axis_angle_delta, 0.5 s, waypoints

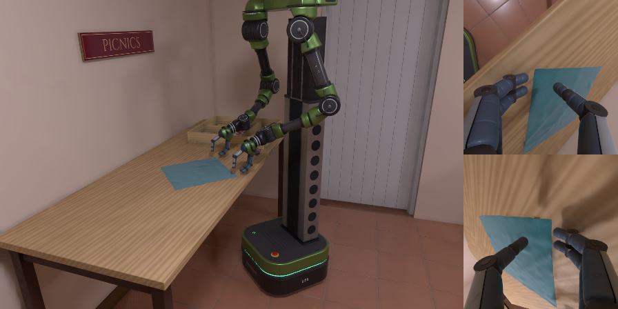R 374 -163 47, 54 0 -84, -84 5 -54, 40, tips 0 -29 145, 12 28 147, -12 28 147. L 373 129 46, 54 0 -84, 84 6 54, 39, tips 0 29 145, 12 -28 147, -12 -28 146. Base. Camera 1088 1643 726, -38 -86 -34, -91 42 -3

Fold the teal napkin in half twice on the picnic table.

right position: 2.6 -0.8 8.3; rotation: -0.01 1.00 -0.01 16.8; gripper: 4.0; thumb: 0.0 0.0 0.0; index: 0.0 0.0 0.0; middle: 0.0 0.0 0.0
left position: 2.6 0.7 8.4; rotation: -0.01 1.00 -0.01 17.0; gripper: 4.0; thumb: 0.0 0.0 0.0; index: 0.0 -0.1 0.0; middle: 0.0 0.0 0.0
base: 0.0 0.0 0.0
